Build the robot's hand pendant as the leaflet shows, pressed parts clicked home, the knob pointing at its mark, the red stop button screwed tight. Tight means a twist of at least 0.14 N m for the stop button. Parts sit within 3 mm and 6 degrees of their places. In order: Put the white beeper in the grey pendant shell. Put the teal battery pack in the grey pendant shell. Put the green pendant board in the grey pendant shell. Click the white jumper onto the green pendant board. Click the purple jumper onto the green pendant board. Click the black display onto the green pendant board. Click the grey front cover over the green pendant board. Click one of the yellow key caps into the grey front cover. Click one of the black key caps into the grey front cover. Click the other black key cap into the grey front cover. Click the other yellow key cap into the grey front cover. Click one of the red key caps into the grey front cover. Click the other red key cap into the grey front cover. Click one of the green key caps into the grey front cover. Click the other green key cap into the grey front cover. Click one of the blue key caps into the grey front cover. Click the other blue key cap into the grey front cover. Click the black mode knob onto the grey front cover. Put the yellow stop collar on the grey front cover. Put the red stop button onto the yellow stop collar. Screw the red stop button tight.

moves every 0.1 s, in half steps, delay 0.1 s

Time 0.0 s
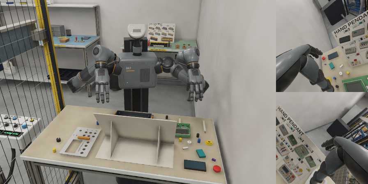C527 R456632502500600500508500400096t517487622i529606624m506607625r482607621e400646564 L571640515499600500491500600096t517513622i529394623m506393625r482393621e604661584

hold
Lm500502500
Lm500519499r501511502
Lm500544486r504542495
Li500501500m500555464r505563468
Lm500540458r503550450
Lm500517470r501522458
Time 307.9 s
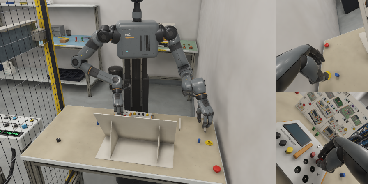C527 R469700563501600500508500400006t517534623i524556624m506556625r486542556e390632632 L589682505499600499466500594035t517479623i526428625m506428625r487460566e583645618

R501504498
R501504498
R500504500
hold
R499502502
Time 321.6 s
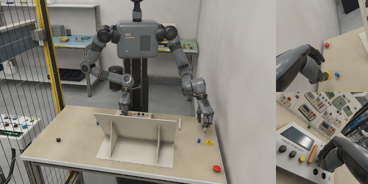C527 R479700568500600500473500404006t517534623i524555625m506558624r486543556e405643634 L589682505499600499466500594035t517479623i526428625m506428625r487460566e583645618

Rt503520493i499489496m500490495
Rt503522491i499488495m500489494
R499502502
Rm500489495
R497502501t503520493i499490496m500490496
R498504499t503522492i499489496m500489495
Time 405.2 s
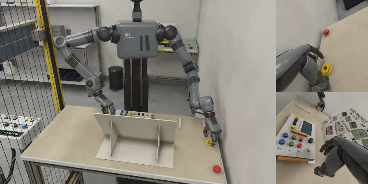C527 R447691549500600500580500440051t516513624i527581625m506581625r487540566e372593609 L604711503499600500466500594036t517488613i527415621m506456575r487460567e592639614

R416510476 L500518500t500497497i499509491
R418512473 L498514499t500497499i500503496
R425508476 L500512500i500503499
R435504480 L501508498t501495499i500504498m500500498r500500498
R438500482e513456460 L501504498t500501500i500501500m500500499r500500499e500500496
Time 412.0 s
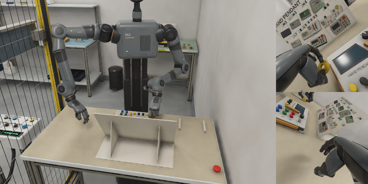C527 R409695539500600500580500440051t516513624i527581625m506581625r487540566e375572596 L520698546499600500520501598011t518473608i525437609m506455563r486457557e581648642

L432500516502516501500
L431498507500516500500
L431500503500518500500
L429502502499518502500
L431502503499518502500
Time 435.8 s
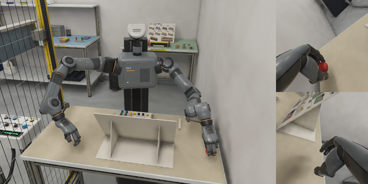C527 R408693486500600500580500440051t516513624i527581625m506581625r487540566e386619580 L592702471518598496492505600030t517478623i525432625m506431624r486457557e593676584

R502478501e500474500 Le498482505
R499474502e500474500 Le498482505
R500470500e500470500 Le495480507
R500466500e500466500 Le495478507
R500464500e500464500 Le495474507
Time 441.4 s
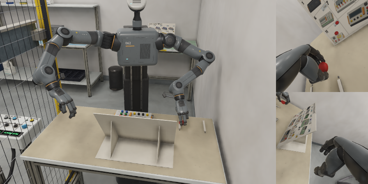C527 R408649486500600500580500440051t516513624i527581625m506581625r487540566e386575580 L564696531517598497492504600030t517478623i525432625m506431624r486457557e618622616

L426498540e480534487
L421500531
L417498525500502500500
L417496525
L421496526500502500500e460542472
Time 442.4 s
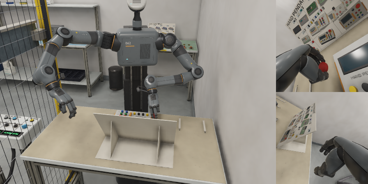C527 R408649486500600500580500440051t516513624i527581625m506581625r487540566e386575580 L522695547517599497495504600030t517478623i525432625m506431624r486457557e599645606

L420496517
L418496512500502500500
L419498506500504500500e427524468
L419500501
L417502501
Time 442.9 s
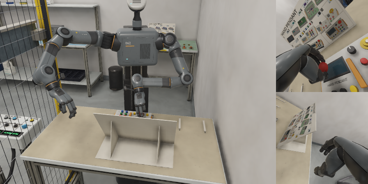C527 R408649486500600500580500440051t516513624i527581625m506581625r487540566e386575580 L500694550517599497497504600029t516477623i525432625m506431624r486457557e581653599

L415500500500502500500e420508478
L414498502
L413498503499502502500
L411498503499504502500
L419498501e426492485
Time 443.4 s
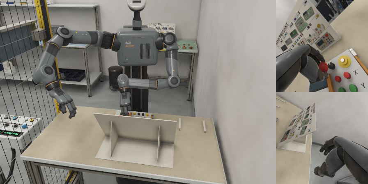C527 R408649486500600500580500440051t516513624i527581625m506581625r487540566e386574580 L476694551517598496499504600029t516477623i525432625m506431624r486457557e559656593

L432502501
L452508499
L477514498
L494516499t503482496
L501512503
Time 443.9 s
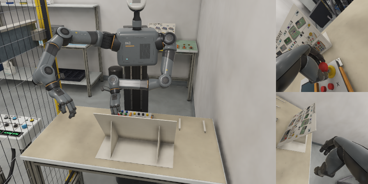C527 R408649486500600500580500440051t516513624i527581625m506581625r487540566e386574580 L462696550517598496500504600029t516477623i525432625m506431624r486457557e544654591

L501508503
L502506501
hold
hold
hold
L503500503
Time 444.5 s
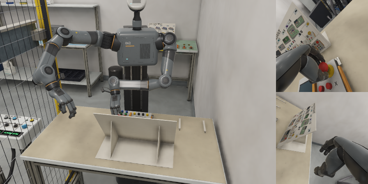C527 R408649486500600500580500440051t516513624i527581625m506581625r487540566e386575580 L463698550516599496500504600029t517477623i525432625m506431624r486457557e544655592

L504502506
L503504503
L501504503
hold
hold
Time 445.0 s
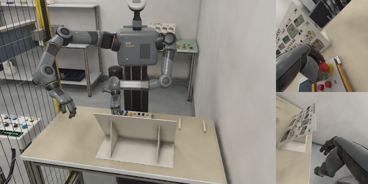C527 R408649486500600500580500440051t516513624i527581625m506581625r487540566e386575580 L463699551516599496500504600029t517477623i525432625m506431624r486457557e545655592

hold
L500502500
hold
L500502500
hold
L501504498
L501506498
hold
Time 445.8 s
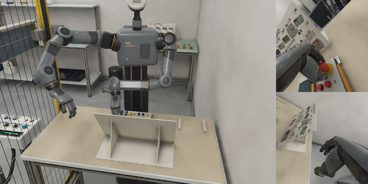C527 R408649486500600500580500440051t516513624i527581625m506581625r487540566e386574580 L463699551516599496500504600029t517477623i525432624m506432624r486457557e545655593

hold
hold
L500506500500508500500
L500506500500516500500
L500506500500526500500
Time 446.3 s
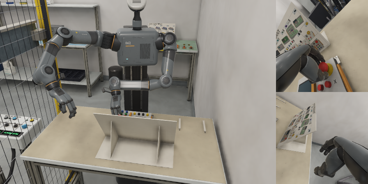C527 R408649486500600500580500440051t516513624i527581625m506581625r487540566e386575580 L463699551516599495504504600029t517477623i525432624m506432624r486457557e545655592

L502506501501532498500
L502506501501534498500e537488479
L502506501500536500500
L502506501502536501500
L500506500502536501500
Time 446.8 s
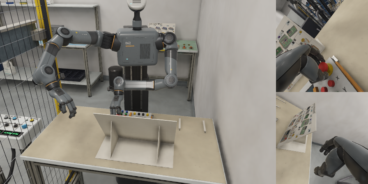C527 R408649486500600500580500440051t516513624i527581625m506581625r487540566e386575580 L463699552514598490533505594029t517477623i525432624m506432624r486457557e554653588

L500506500500534500500
L502506501500534500500
L502506501500536500500e536476478
L502504501500536500500
L503504499502528501500
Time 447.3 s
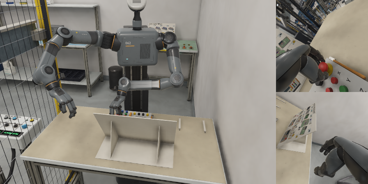C527 R408649486500600500580500440051t516513624i527581625m506581625r487540566e386575580 L463699552510598486561505579029t517477623i525432624m506432624r486457557e563648584

L501504498502520501500
hold
L501506498500504500500
hold
Li499508498m500507497
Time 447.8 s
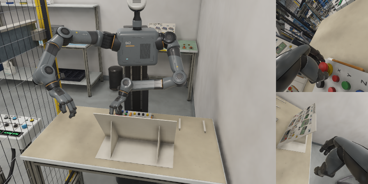C527 R408649486500600500580500440051t516513624i527581625m506581625r487540566e386575580 L463699552508599485571505570029t517477623i525432624m506432624r486457557e567645581

hold
L501504498500508500500
L501504498500516500500
L500504500500526500500
L500504500500532500500
L501504498500536500500
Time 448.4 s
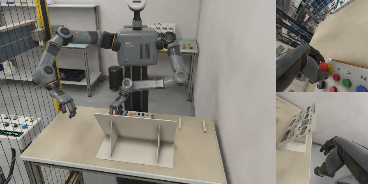C527 R408649486500600500580500440051t516513624i527581625m506581625r487540566e386575580 L462699552507599485578505562029t517477623i525432624m506432624r486457557e569643580

L503504499500536500500
L503506499500536500500
L503506499500536500500
L503506499500536500500e508456471
L503506499500536500500
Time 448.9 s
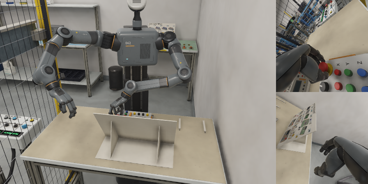C527 R408649486500600500580500440051t516513624i527581625m506581625r487540566e386574580 L462699552501599483594505533029t517477623i525432624m506431624r486457557e573635575

L503506499501536498500
L502506496501536498500
L503506499502536501500
L503508499502536501500
L503508499500536500500
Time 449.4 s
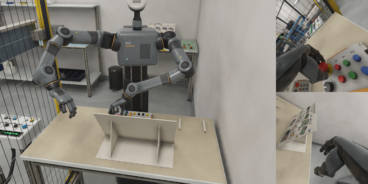C527 R408649486500600500580500440051t516513624i527581625m506581625r487540566e386575580 L462700553496598483600504500029t517477623i525432624m506431624r486457557e573621566

L503508499500536500500
L501508498501536498500
L500508500503536499500
L500508500502534501500
L502506496500534500500e356382505
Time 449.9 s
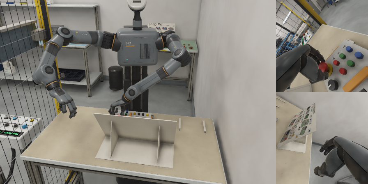C527 R408649486500600500580500440051t516513624i527581625m506581625r487540566e386575580 L462700553490599486594505467029t517477623i525432624m506431624r486457557e559597557

L502506495498534499500
L502506495499536497500
L504504495501536498500e433486519
L504504495500536500500e463506510
L504504495500536500500e471514507
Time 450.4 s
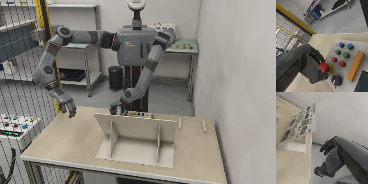C527 R408649486500600500580500440051t516513624i527581625m506581625r487540566e386574580 L462700553486598489579504439029t518477623i525432624m506432623r486457557e531578560

L502504495501536498500e475516507
L502504496501536498500
L502504496500536500500e486524503
L502504496500536500500e491528500
L502504496500536500500e491530500
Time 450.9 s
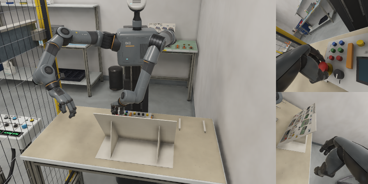C527 R408649486500600500580500440051t516513624i527581625m506581625r487540566e386575580 L463700553483598494555505416029t518476623i526431625m506431624r486457557e526581562

L502504496500536500500e490528502
L502504496500536500500e490530502
L502504496500536500500e490534502
L503504497500534500500e492532503
L502504496498528499500
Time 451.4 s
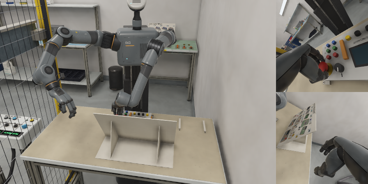C527 R408649486500600500580500440051t516513624i527581625m506581625r487540566e386574580 L463700553482598500524505403029t518476623i526431625m506431624r486457557e523589562

L501504498499522497500e494524504
hold
L501504498500504500500
hold
hold
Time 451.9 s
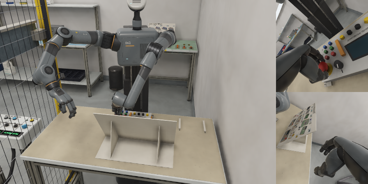C527 R408649486500600500580500440051t516513624i527581625m506581625r487540566e386574580 L463700553483598503509504400029t517476623i526431625m506431624r486457557e522593563

hold
L503502499t500487497i500507499m500506499
Lt500496499i500503499m500502499
Lt500501500i500499500m500499500
Li500499500
Lt500502500i500498500m500499500
Lt500502500i500498500m500498500
Lt501506500i501494500m500494500r500501502
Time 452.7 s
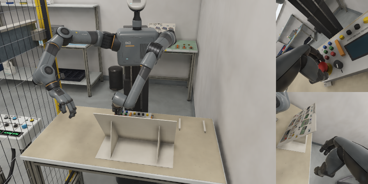C527 R408649486500600500580500440051t516513624i527581625m506581625r487540566e386574580 L464700553483598503508504400033t517478623i526429625m506428624r486457557e523593563

L500500500t500508500i501492500m500490500r500501505
Lm500492500r500501505
Lm500497500r500501506
Lm500501500r500501505
Lr500501504
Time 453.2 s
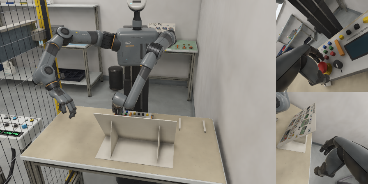C527 R408649486500600500580500440051t516513624i527581625m506581625r487540566e386574580 L464700553483598503508504400050t517486623i527421625m506419624r487459562e523593563

L500500500500498500500
L500498500500492500500e516500494
L502496501500484500500
L502494501501474498500e532492488
L501494503501468498500e540494485
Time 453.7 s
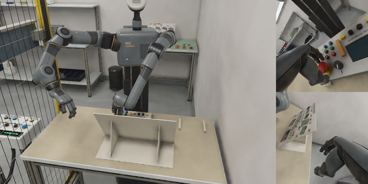C527 R408649486500600500580500440051t516513624i527581625m506581625r487540566e386575580 L464700553483599502514504401050t517487623i527420625m506420624r487460566e525592562

L501496503501464498500e544496484
L499496502501464498500e545498487
L499496502501464498500
L499498502501464498500
L501500503501464498500
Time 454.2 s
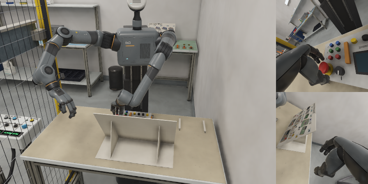C527 R408649486500600500580500440051t516513624i527581625m506581625r487540566e386574580 L463698553485599497545504411050t517487623i527420625m506420624r487460566e536591558

L499498502501464498500
L499500502501464498500
L500500500501464498500
L501500503501464498500
L501500503500464500500
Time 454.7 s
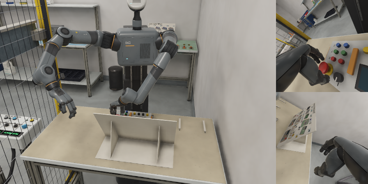C527 R408649486500600500580500440051t516513624i527581625m506581625r487540566e386574580 L463699553489599493573503432050t517487623i527420625m506420624r487460566e543589557

L500500500500464500500
L500498500503464499500
L499498502503464499500
L501500503501464498500
L499500502501464498500
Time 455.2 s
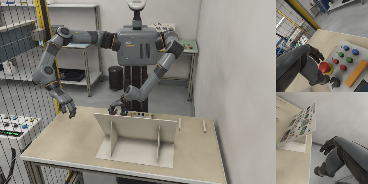C527 R408649486500600500580500440051t516513624i527581625m506581625r487540566e386574580 L463698553493599492592503461050t517487623i527420625m506420624r487460566e551589557

L498498499502464501500
L499500502502464501500
L499500502502464501500
L500500500501464498500
L498500499501464498500
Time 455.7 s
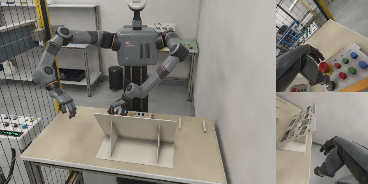C527 R408649486500600500580500440051t516513624i527581625m506581625r487540566e386574580 L463698553497600492600503494050t517487623i527420625m506420624r487460566e558594557

L496498498502464501500
L497498501502464501500
L499498502502464501500
L499500502502464501500
L500500500502464501500
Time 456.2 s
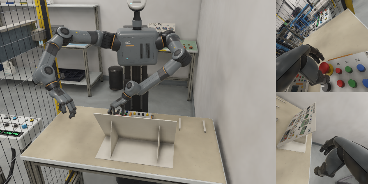C527 R408649486500600500580500440051t516513624i527581625m506581625r487540566e386574580 L463698552499600494596502528050t517487623i527420625m506420624r487460566e563602558

L501500498501464498500
L498500499500464500500e497524503
L497500501502464501500
L498498499502464501500
L500498500502464501500
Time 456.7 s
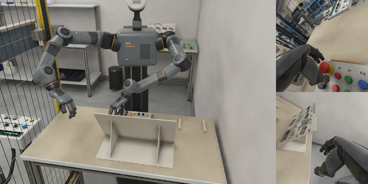C527 R408649486500600500580500440051t516513624i527581625m506581625r487540566e386575580 L463698552501600496581502559050t517487623i527420625m506420624r487460566e564609560

L499500502502464501500
L499502502502464501500
L500502500500464500500e482522507
L500500500500464500500
L497500501502464501500
